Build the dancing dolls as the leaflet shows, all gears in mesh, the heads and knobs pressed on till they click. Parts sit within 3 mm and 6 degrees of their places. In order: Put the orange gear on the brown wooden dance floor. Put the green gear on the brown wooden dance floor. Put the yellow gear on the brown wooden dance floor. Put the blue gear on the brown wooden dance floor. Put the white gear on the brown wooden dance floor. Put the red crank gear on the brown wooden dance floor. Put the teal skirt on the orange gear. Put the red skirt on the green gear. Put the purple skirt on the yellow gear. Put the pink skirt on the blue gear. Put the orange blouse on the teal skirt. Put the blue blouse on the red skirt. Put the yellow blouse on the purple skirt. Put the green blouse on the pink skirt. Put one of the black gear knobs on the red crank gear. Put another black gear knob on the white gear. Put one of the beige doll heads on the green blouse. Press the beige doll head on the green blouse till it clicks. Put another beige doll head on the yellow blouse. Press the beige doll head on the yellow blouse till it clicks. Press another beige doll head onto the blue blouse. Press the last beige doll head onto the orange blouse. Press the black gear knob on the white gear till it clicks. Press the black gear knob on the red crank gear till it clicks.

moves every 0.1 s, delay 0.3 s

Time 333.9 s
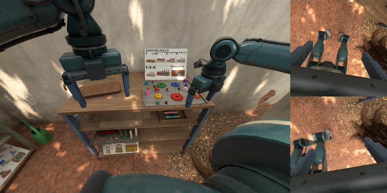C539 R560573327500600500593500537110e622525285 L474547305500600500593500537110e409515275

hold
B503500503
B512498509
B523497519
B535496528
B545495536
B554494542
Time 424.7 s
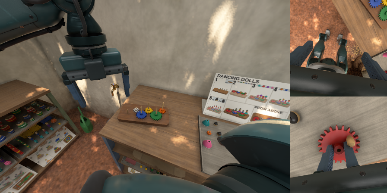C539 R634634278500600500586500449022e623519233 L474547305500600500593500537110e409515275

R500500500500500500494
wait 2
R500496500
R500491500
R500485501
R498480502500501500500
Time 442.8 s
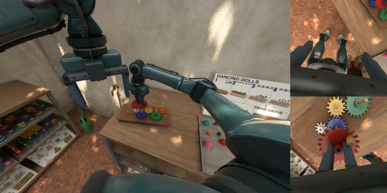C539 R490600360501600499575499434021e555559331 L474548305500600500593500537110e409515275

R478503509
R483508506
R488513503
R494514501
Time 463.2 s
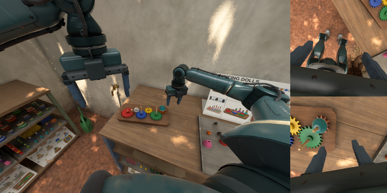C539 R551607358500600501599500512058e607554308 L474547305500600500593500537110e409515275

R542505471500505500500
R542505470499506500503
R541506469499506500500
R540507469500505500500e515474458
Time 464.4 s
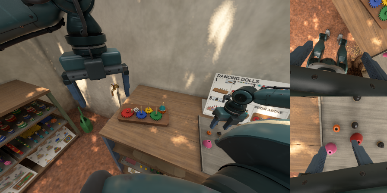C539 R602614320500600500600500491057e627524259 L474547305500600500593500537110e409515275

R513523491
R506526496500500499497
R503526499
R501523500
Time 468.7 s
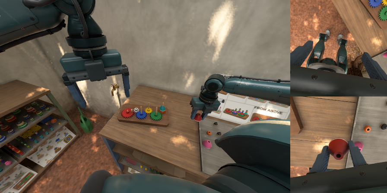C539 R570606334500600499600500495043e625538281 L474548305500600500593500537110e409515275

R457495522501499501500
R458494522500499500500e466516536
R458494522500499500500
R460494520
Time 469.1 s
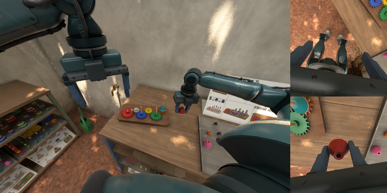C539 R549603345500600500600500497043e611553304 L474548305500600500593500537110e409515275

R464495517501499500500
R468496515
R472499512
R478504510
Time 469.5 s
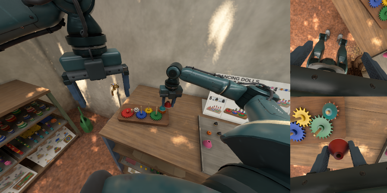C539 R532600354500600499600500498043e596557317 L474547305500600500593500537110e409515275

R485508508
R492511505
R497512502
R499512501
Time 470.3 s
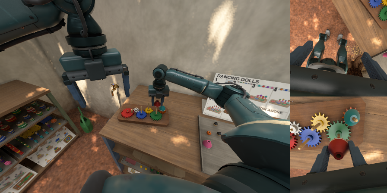C539 R521607360500600500600500498043e586561322 L474547305500600500593500537110e409515275

hold
hold
R500501500
R500503500
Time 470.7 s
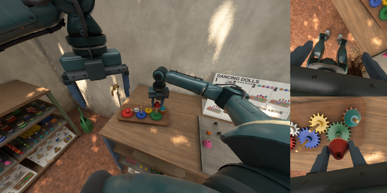C539 R522608360500600500600500498043e586562322 L474547305500600500593500537110e409515275

R500505499
R500505499
R500504499
R500504500
R500504500
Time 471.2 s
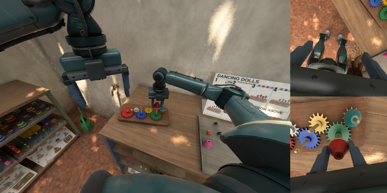C539 R522610359500600500600500498043e586562322 L474547305500600500593500537110e409515275

R500504500
R500504500
R500505500
R500504500
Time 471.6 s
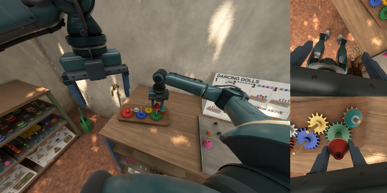C539 R522612359500600500600500498043e586563321 L474547305500600500593500537110e409515275

R500503500
R500501500
hold
hold
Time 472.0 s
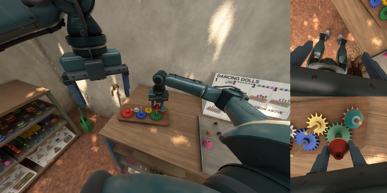C539 R522613359500600500600500498043e586564321 L474547305500600500593500537110e409515275

R500502500
R500505500
R500510501
R500513501
R500514500
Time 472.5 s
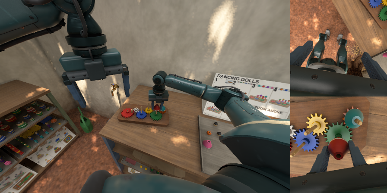C539 R522614359500600500600500498043e586564321 L474547305500600500593500537110e409515275

R500514500
R500512499
R500509499
R500506500
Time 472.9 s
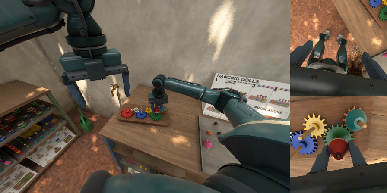C539 R522620360500600500600500498043e586566321 L474547305500600500593500537110e409515275

R500506500
R499505500
R499504500
R499504500e500498501
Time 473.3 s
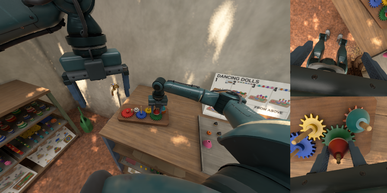C539 R522623359500600500600500498043e586567320 L474547305500600500593500537110e409515275

R500504500
hold
hold
hold
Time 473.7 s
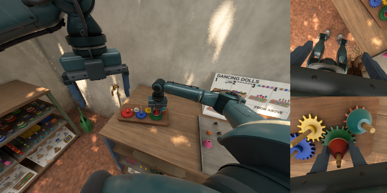C539 R521625360500600500600500498043e585567320 L474547305500600500593500537110e409515275

R500500500500500500515
R500500500500500500510
hold
hold
hold
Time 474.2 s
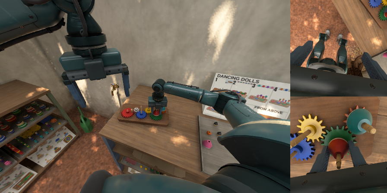C539 R522625360500600500600500498052e585567320 L474547305500600500593500537110e409515275

hold
hold
hold
R500497500
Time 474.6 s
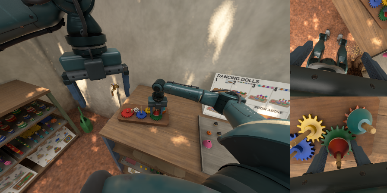C539 R522625360500600500600500498053e585567320 L474547305500600500593500537110e409515275

R500493500
R500486500
R499480500
R499474500
R500471500
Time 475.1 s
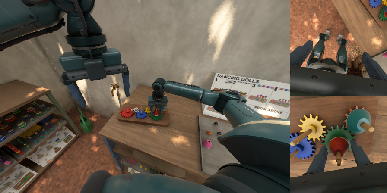C539 R522623359500600500600500498053e586567320 L474547305500600500593500537110e409515275

R502472500
R503475499
R507482497
R513488495
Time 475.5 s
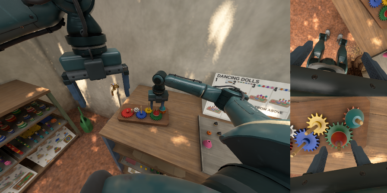C539 R521612359500600500600500499053e586563321 L474547305500600500593500537110e409515275

R522495493500502500500
R529500491500505499504
R538503489500507499500
R543503487501508499500
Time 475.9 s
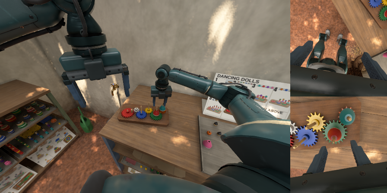C539 R527605357500600500600500497053e591560319 L474547305500600500593500537110e409515275

R545504487501509499497
R546504487501511498500
R546504486501512498500
R548504486502512498500
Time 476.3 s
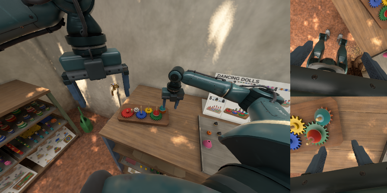C539 R545606352502600502599499486054e606556309 L474547305500600500593500537110e409515275

R549503485502513498500
R548502484502514498500
R548502484502514498504
R547503485502514498500
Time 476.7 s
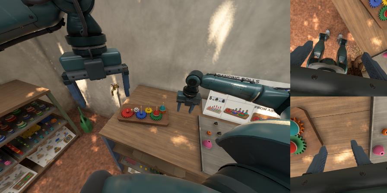C539 R562608347504600504595497470054e616550298 L474547305500600500593500537110e409515275

R548503486502515498500
R548503486502516498500e509478467
R548502486502516498500
R547501487502515498500
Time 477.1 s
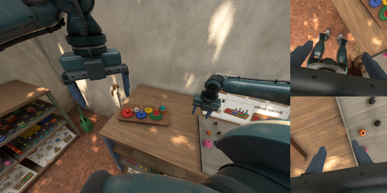C539 R585609339509599506585495448058e626535279 L474547305500600500593500537110e409515275

R548501487502516498500
R548501487502516498503
R550502488502516498500
R549504489502515498495
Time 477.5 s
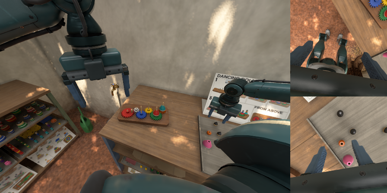C539 R606610333513599506570495429058e627527266 L474547305500600500593500537110e409515275

R550504489502515498500
R549504490502515497500e500498489
R550505493502515497500
R549505495502514498500
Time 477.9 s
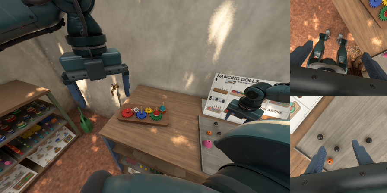C539 R627611327517598506552496415056e627522258 L474547305500600500593500537110e409515275

R550504494502513498500
R550503493502513498500
R549503493502512498505
R548504493502511498500
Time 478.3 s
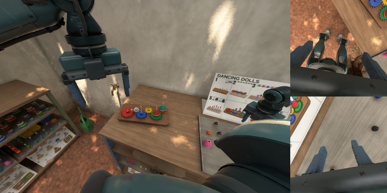C539 R649613324521598504532497405056e627522257 L474547305500600500593500537110e409515274

R549504492501511498497
R549503491501510498500
R545502491501508499500
R540503492501506499500
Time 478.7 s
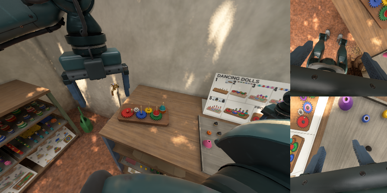C539 R667614321524597503517499402061e628525258 L474547305500600500593500537110e409515275

R533507495
R528512497500502499500
R520516499
R512518500
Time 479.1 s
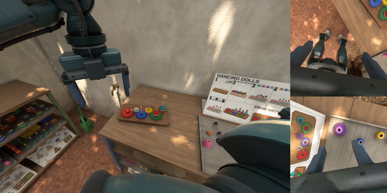C539 R687616317525597501506500400058e628532265 L474547305500600500593500537110e409515275

R506518500
R502517500
R501515500
R501514500
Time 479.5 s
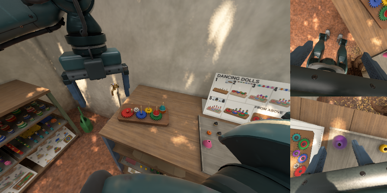C539 R693624317525597501505500400058e628538272 L474547305500600500593500537110e409515275

R501510500
R500506500
R500503500
hold
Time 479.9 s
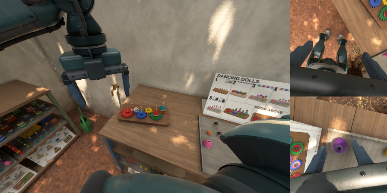C539 R693630317525597501505500400058e627541275 L474547305500600500593500537110e409515275

hold
hold
hold
hold
R500500499
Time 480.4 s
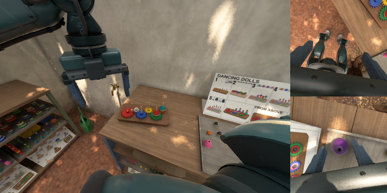C539 R693630317525597501505500400058e627542276 L474547305500600500593500537110e409515275

hold
R500500499
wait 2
R500503500
R500506500500500500503
R500509501
R500509501500500500497
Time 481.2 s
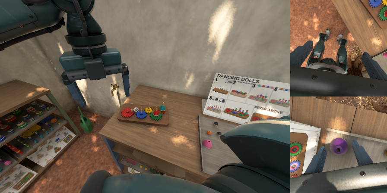C539 R693630316525597501505500400058e627542276 L474547305500600500593500537110e409515275

R499508501
R499506501
R500503500
hold
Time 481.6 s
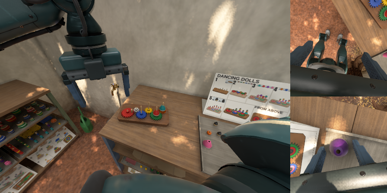C539 R693634316525597501505500400059e626543278 L474547305500600500593500537110e409515275

hold
R500500500500499500492
hold
hold
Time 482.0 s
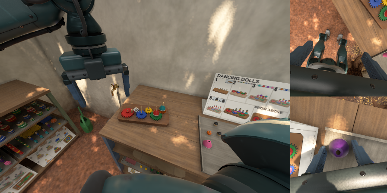C539 R693635317525597501505500400056e626544279 L474547305500600500593500537110e409515275

R500500500500501500492
hold
R500500500500500500492
hold
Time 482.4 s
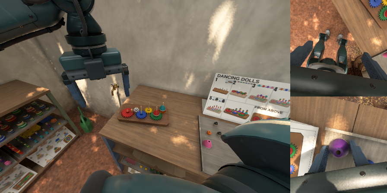C539 R693635317525597501506500400044e626544279 L474547305500600500593500537110e409515275

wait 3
R500497500
R500493501500499500500
R499486501500498500500
R498480500500497500500
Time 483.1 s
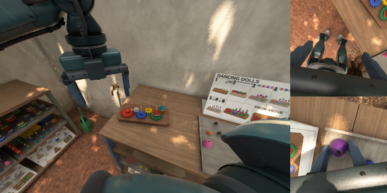C539 R693635317525597501506500400043e626544279 L474547305500600500593500537110e409515275

R495473500500496500500
R490470501500496500500
R482470503500495500500
R473475505500493500500
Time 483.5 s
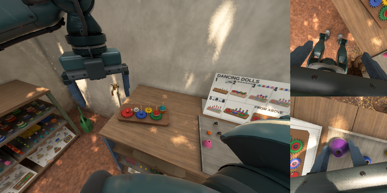C539 R692627317525597502510500401043e628539272 L474547305500600500593500537110e409515275

R463481507500492500500
R456487508500491501500
R452490508500491501500
R450491509500490501500
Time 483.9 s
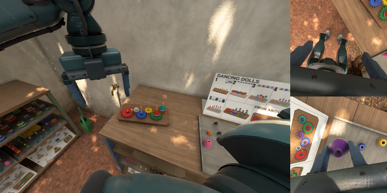C539 R681616319526596505520500402043e628529261 L474547305500600500593500537110e409515275

R451490509500489501500
R452488509500489501500
R452487508500488500500e498493491
R453488507500488500500
